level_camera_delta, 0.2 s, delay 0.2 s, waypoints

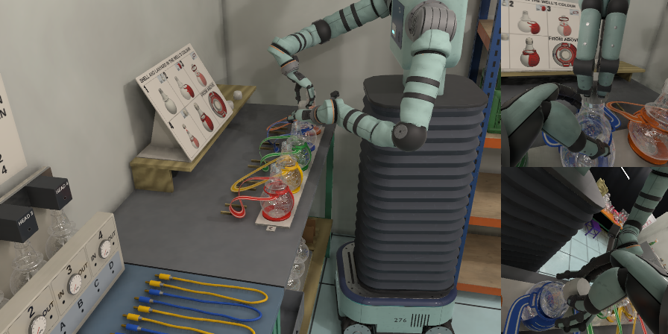R 160 614 1627, 0 100 0, 70 0 -72, 27, tips 13 19 104, 20 58 105, 5 60 106. L 157 678 1621, 7 64 77, 98 9 -17, 68, tips 13 1 104, 20 -79 106, 6 -80 105. Base. Camera 1596, -2 47 88, 100 5 0

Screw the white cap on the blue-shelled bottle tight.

R501504500499500501485t502520495i498490497m500489497 L500499499500500500485t500491500i500508499m500507500 B500499500
